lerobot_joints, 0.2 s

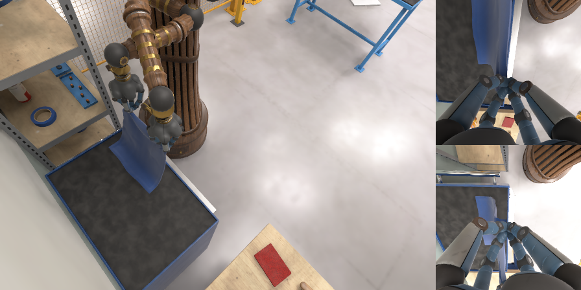R joints -69 85 82 109 -88 -99 -131, 627 -67 1198, 0 0 -100, -2 100 0, 2, tips 0 -15 176, 5 -4 181, -2 6 180, -12 -1 177. L joints -42 114 120 77 -122 -69 -17, 799 108 1200, 0 0 -100, -100 -10 0, 1, tips 0 8 181, 11 1 176, -2 -13 176, -7 -3 183. Torso joints 471. Camera 1326 240 2147, -49 7 -87, -3 99 10
{"right_j1.pos": -69.0, "right_j2.pos": 85.3, "right_j3.pos": 81.7, "right_j4.pos": 109.3, "right_j5.pos": -87.9, "right_j6.pos": -99.0, "right_j7.pos": -131.0, "right_grip.pos": 1, "right_thumb_x.pos": 0.0, "right_thumb_y.pos": -14.9, "right_thumb_z.pos": 175.6, "right_index_x.pos": 5.2, "right_index_y.pos": -3.6, "right_index_z.pos": 180.6, "right_middle_x.pos": -2.2, "right_middle_y.pos": 6.5, "right_middle_z.pos": 180.2, "right_ring_x.pos": -12.5, "right_ring_y.pos": -0.8, "right_ring_z.pos": 176.8, "left_j1.pos": -41.8, "left_j2.pos": 114.3, "left_j3.pos": 120.4, "left_j4.pos": 77.2, "left_j5.pos": -122.4, "left_j6.pos": -68.7, "left_j7.pos": -16.8, "left_grip.pos": 1, "left_thumb_x.pos": 0.0, "left_thumb_y.pos": 7.5, "left_thumb_z.pos": 181.3, "left_index_x.pos": 10.6, "left_index_y.pos": 1.2, "left_index_z.pos": 176.3, "left_middle_x.pos": -2.1, "left_middle_y.pos": -13.1, "left_middle_z.pos": 176.5, "left_ring_x.pos": -7.4, "left_ring_y.pos": -2.6, "left_ring_z.pos": 182.5, "t1.pos": 470.5}

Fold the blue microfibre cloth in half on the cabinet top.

{"right_j1.pos": -69.1, "right_j2.pos": 85.0, "right_j3.pos": 82.1, "right_j4.pos": 109.4, "right_j5.pos": -87.5, "right_j6.pos": -98.7, "right_j7.pos": -130.9, "right_grip.pos": 0, "right_thumb_x.pos": 0.0, "right_thumb_y.pos": 9.1, "right_thumb_z.pos": 158.6, "right_index_x.pos": -41.4, "right_index_y.pos": 0.3, "right_index_z.pos": 140.2, "right_middle_x.pos": -0.4, "right_middle_y.pos": -38.7, "right_middle_z.pos": 139.3, "right_ring_x.pos": 27.2, "right_ring_y.pos": -0.4, "right_ring_z.pos": 144.7, "left_j1.pos": -41.7, "left_j2.pos": 113.9, "left_j3.pos": 120.7, "left_j4.pos": 77.1, "left_j5.pos": -122.2, "left_j6.pos": -68.3, "left_j7.pos": -16.8, "left_grip.pos": 0, "left_thumb_x.pos": 0.0, "left_thumb_y.pos": -29.2, "left_thumb_z.pos": 153.4, "left_index_x.pos": -27.4, "left_index_y.pos": 0.2, "left_index_z.pos": 145.2, "left_middle_x.pos": 0.2, "left_middle_y.pos": 25.4, "left_middle_z.pos": 145.2, "left_ring_x.pos": 44.3, "left_ring_y.pos": 0.2, "left_ring_z.pos": 139.5, "t1.pos": 497.3}
